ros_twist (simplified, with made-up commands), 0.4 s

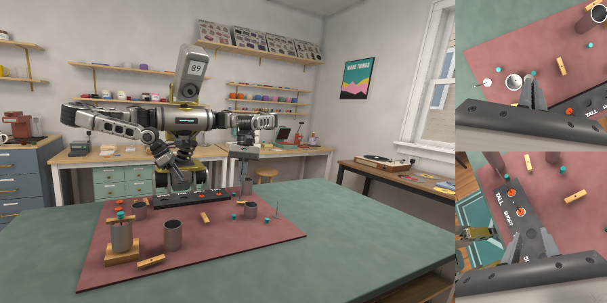R 375 -79 959, 14 54 -83, 97 -25 0, 38. L 552 116 1005, 29 -20 -94, -58 -82 0, 3. Base. Camera 1206 -222 1269, -90 38 -22, 38 92 6

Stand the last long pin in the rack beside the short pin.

right_twist: {linear: {x: 0.010, y: -0.247, z: -0.047}, angular: {x: 0.14, y: -0.04, z: 0.00}}
right_gripper: {position: 0.038}
left_twist: {linear: {x: -0.215, y: -0.158, z: -0.001}, angular: {x: 0.00, y: -0.01, z: -0.20}}
left_gripper: {position: 0.000}
cmd_vel: {linear: {x: 0.000, y: 0.000}, angular: {z: 0.000}}
